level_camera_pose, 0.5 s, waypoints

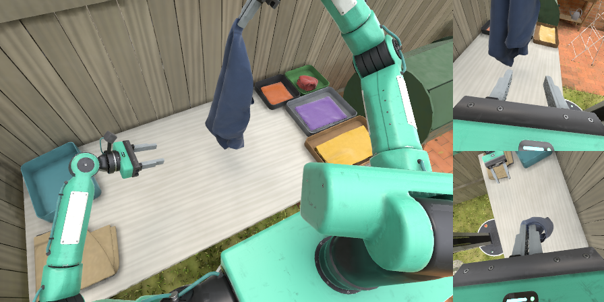R 49 358 632, -52 84 -17, -31 0 95, 3. L -217 681 414, 79 41 45, 50 0 -87, 55. Base. Camera 1067, 2 85 53, 100 -2 0
R512590408448584483469500595003 L446670354579541545550500413055 B500500500

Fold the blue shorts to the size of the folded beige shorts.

R511590408445583496494500600002 L458666356573541555561500420056
